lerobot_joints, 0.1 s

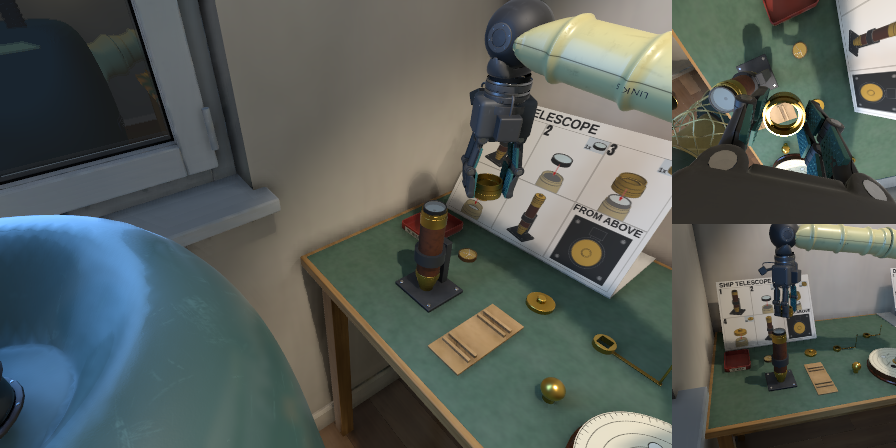R joints 103 28 94 101 103 97 -141, 693 20 1023, -1 1 -100, 59 -81 -1, 48. Torso joints 530. Base. Camera 97 -186 1362, 59 56 -58, 66 -75 -5
{"j1.pos": 102.7, "j2.pos": 27.6, "j3.pos": 93.9, "j4.pos": 101.1, "j5.pos": 103.5, "j6.pos": 97.0, "j7.pos": -141.4, "grip.pos": 43, "t1.pos": 530.3, "forward.pos": 0.0, "left.pos": 0.0, "turn_left.pos": 0.0}

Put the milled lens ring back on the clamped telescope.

{"j1.pos": 103.1, "j2.pos": 25.1, "j3.pos": 95.0, "j4.pos": 103.9, "j5.pos": 104.7, "j6.pos": 97.0, "j7.pos": -136.0, "grip.pos": 35, "t1.pos": 530.5, "forward.pos": 0.0, "left.pos": 0.0, "turn_left.pos": 0.0}
